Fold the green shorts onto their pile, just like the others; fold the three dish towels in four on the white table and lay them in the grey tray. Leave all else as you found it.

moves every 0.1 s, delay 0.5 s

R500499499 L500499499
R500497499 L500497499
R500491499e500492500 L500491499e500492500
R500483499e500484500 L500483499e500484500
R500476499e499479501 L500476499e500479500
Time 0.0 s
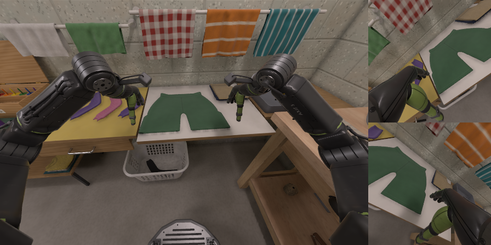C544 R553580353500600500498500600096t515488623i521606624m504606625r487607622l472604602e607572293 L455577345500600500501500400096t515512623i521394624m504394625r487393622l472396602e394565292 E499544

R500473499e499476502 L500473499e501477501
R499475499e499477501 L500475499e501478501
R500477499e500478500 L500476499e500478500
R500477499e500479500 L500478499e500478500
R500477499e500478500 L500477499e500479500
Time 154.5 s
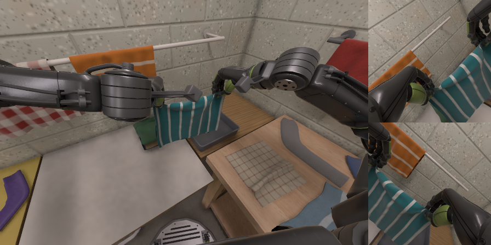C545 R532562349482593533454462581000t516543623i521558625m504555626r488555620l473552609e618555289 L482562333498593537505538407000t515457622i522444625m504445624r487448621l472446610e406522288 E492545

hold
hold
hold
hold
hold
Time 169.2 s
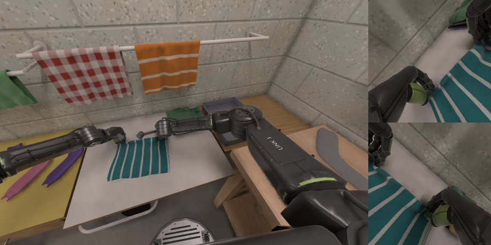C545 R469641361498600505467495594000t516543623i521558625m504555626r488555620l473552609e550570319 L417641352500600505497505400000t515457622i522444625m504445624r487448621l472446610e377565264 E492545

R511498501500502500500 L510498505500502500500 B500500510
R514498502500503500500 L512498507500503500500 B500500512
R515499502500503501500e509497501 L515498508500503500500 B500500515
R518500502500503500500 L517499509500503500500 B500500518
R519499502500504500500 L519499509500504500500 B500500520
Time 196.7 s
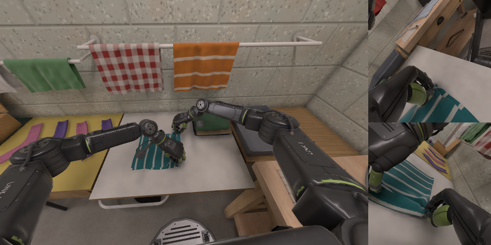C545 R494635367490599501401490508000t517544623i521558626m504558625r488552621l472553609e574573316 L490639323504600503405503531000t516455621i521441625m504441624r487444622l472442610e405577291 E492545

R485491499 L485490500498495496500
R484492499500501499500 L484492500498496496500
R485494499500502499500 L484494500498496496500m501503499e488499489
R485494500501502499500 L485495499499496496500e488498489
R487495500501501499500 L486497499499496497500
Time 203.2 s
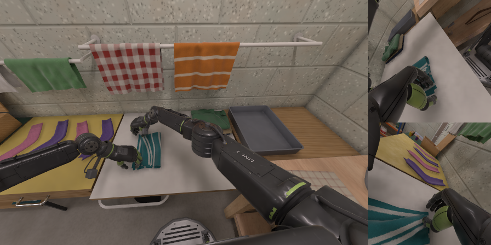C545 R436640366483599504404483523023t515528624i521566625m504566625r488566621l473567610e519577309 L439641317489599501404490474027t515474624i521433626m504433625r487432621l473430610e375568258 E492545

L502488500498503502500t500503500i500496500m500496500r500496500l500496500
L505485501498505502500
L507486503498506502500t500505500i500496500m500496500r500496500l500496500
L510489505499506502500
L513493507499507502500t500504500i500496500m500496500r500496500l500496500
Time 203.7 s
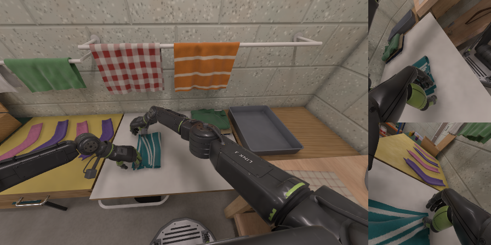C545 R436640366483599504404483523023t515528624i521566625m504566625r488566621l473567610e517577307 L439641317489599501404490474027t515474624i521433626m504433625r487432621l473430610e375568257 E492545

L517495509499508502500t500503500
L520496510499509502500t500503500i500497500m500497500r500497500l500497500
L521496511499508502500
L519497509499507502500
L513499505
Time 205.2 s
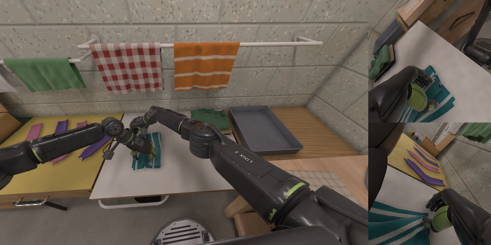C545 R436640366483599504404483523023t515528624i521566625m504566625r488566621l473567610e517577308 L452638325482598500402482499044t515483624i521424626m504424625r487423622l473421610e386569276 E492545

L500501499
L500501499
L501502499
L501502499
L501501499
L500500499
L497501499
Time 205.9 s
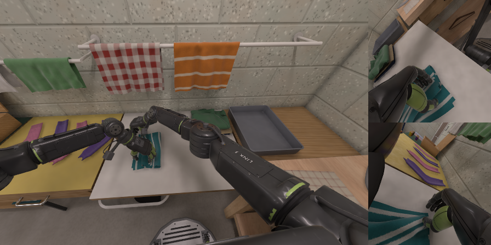C545 R436640366483599504404483523023t515528624i521566625m504566625r488566621l473567610e517577308 L452638325483598500402483499044t515483624i521424626m504424625r487423622l473421610e386569276 E492545

L493501498
L492500497
L491500497
L492501498
L492501498
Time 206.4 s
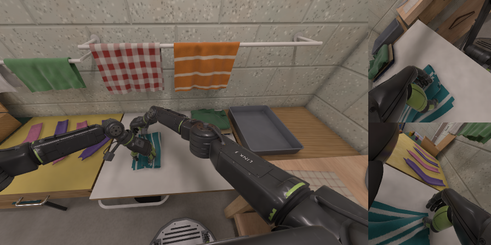C545 R436640366483599504404483523023t515528624i521566625m504566625r488566621l473567610e517577308 L452640325482598500402482500044t515483624i521424626m504424625r487423622l473421610e386570276 E492545

L491501498
L491500497
L491499497
L492499497
L492500498i500500499
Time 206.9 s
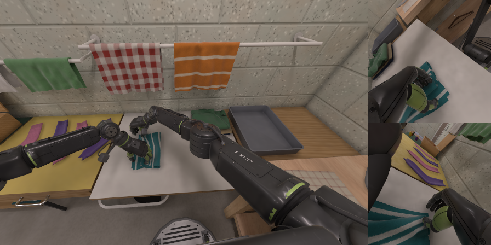C545 R436640366483599504404483523023t515528624i521566625m504566625r488566621l473567610e517577308 L447641324483598500402483499044t515483624i521423626m504424625r487423622l473421610e384570273 E492545

L492499498
L492499497
L492499497
L492499497
L493499498i500500501
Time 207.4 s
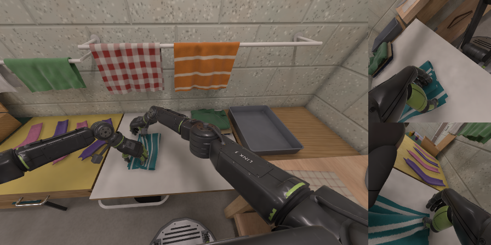C545 R436640366483599504404483523023t515528624i521566625m504566625r488566621l473567610e517577308 L442641323483598500402483499044t515483624i521423626m504423625r487423622l473421610e382570270 E492545

L496499499
L499499499
Li500501500
hold
L501498499t500499500r500504500l500504500
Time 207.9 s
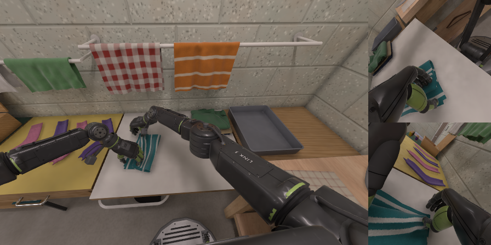C545 R436640366483599504404483523023t515528624i521566625m504566625r488566621l473567610e517577308 L438641322483598500402483499045t515483624i521423625m504423625r487423622l473421610e380569267 E492545

L501492499500501499500t501494500i500503500m500502500r500506500l500506500
L501486499500503497500t500495500i500505500m500505500r500504500l500502500
L503486499500504496500t500496500i500505500l500502500
L505489500500504496500t500497500i500502500m500501500r500503500l500504500
L510493501500504495500t501490498i500505499m500502499r500504500l500506500
L517497500500505495500t500496500i500505500m500505500r500505500
L523499501500505495500t500497500i500505500m500504500r500505500l500505500
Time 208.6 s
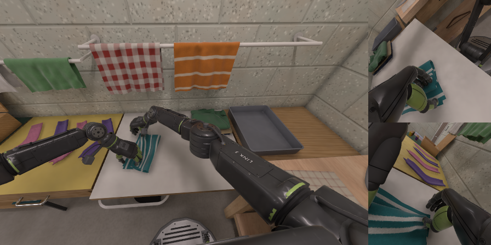C545 R436640366483599504404483523023t515528624i521566625m504566625r488566621l473567610e517577308 L436640322483599500401483500043t515481624i521424626m504424625r487427622l472424610e379569266 E492545

L526499502500505495500t499499501i500504501m500509501r500505500l500505500
L526500502499505495500t500497500i500505500m500505500r500505500l500505499
L522501501499504496500t500497500i500506500m500505500r500504500l500504499e510503513
L515502500t500496500m500503500l500502500
L509503500500501499500t500499500i500501500m500501500
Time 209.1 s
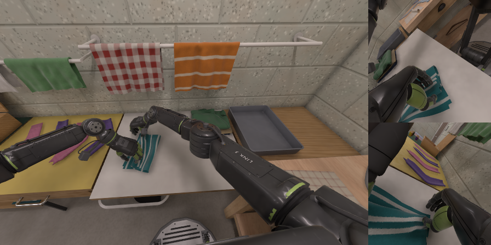C545 R436640366483599504404483523023t515528624i521566625m504566625r488566621l473567610e517577308 L440635322492600501401492508026t516472623i521432625m504430625r487432621l472430610e380569267 E492545

L505508499t500493498i500504498m500503499
L503512499t500498499i500502499m500501499
L501509499t500493498i500504499m500503499
Lt501490497i500506499m500503499
R502498498 Lt501488496i500507498m500503499r500506500l500506500
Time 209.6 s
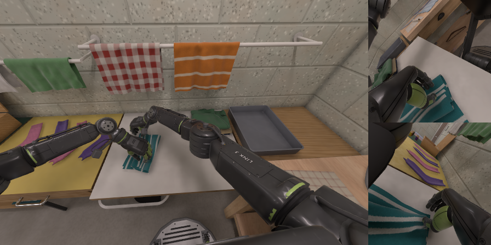C545 R436640366483599504404483523023t515528624i521566625m504566625r488566621l473567610e517577307 L452636323499600500401499515017t515470624i521438626m504437625r487439622l472437609e384572273 E492545

Lt500507502i500496501m500498501r500501500l500501500
Lt499509504r500499500l500499500
L501499499t499509503
L501502499
L501504499
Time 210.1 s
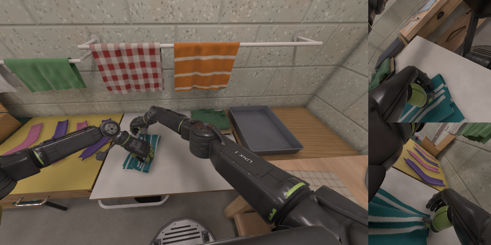C545 R436640366483599504404483523023t515528624i521566625m504566625r488566621l473567610e517577307 L453640323500600500401500516003t516461622i521444624m504441624r487439622l472437609e386574273 E492545

L501504499
L501503499
L501503499
L501502499
L501502499
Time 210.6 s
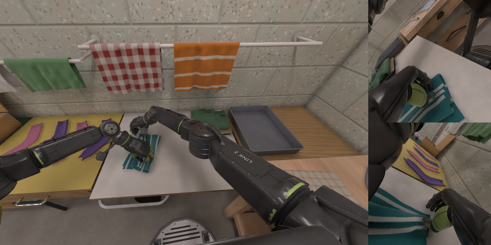C545 R436640366483599504404483523023t515528624i521566625m504566625r488566621l473567610e517577307 L453641323500600500401500516012t515467624i521440625m504440625r487440622l472437610e386574273 E492545

L501502499
L501502499
hold
Li500499501
Lt500499501
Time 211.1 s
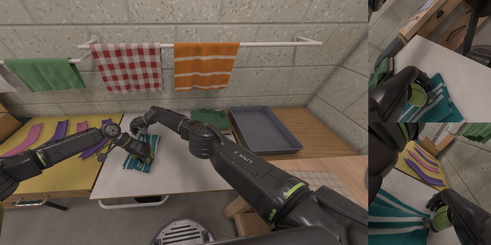C545 R436640366483599504404483523023t515528624i521566625m504566625r488566621l473567610e517577307 L453643324500600500401500516012t515467624i521440625m504439625r487439622l472437610e386575273 E492545

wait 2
Lt500503500i500494500m500497500r500496500l501496500
L499502499t500504499i500493500
L498502500t500506499i500492500m500496500r500496500l500496500
L497502500500500501500t500510500i500490500m500495500r500495500l500495500
L496501500t500512501i500489501m500493501r500495500l500495500
L496501499t501514501i500487501m500491501r500494500l500494500
L496502499501500501500t501514500i500487500m500490500r500494500l500494500
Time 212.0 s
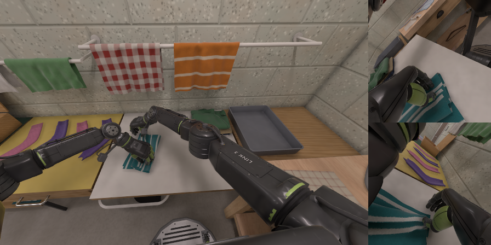C545 R436640366483599504404483523023t515528624i521566625m504566625r488566621l473567610e516577308 L453643324500600500401500516013t515467625i521440625m504439625r487439622l472436610e386576274 E492545

L496502499t501513500i500487500m500490500r500494500l500494500
L497502499500500501500t500513499i500486500m500488500r500493500l500494500
L497501500t500511499i500487500m501489500l500495500
L497502499t500511499i500486500m501488500r500493500l500493500
L497502499t500507500m500490500
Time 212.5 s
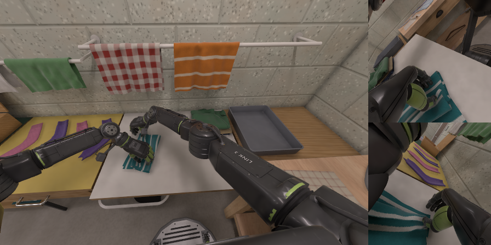C545 R436640366483599504404483523023t515528624i521566625m504566625r488566621l473567610e516577307 L451643324499600500401499516031t515476624i521430625m504431625r487431622l473428610e385575273 E492545

L497501499t500502500i500494500m500495500r501500500l500500499
L497502499t499496501i500502501m500501501r500495500l500496500
L497502499t500496501i500504501m500501501r501500500l500500499
L496501499r500498500l500498500
L495502500t500501500i500502500m500500501r500496500l500497499
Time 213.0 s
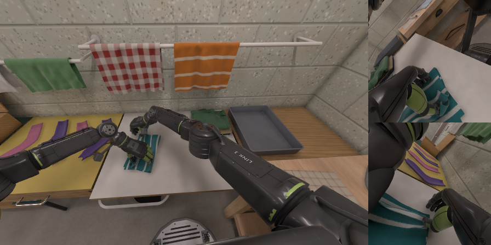C545 R436640366483599504404483523023t515528624i521566625m504566625r488566621l473567610e517577307 L449643324499600501401499516064t516494623i521414625m505416624r487421622l472419610e385575272 E492545

Lt500502500i501500500m500499500r500493500l500494499
Ll501497500
hold
Ll501500500
Lm499501501l500498499
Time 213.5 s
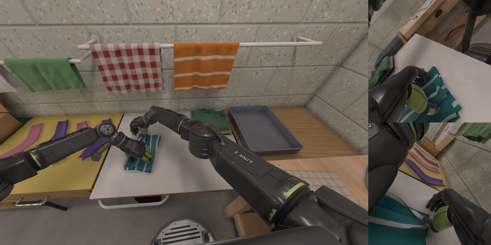C545 R436640366483599504404483523023t515528624i521566625m504566625r488566621l473567610e516577307 L447643325499600501401499516067t515493624i521411625m504411625r488417622l472416609e384575272 E492545

L501500498500500506500
L502496498501500514500
L503495499502500517500i500502501
L504495499502499516500i500503501m499502501l499497499
L504497499502499513500m499502501
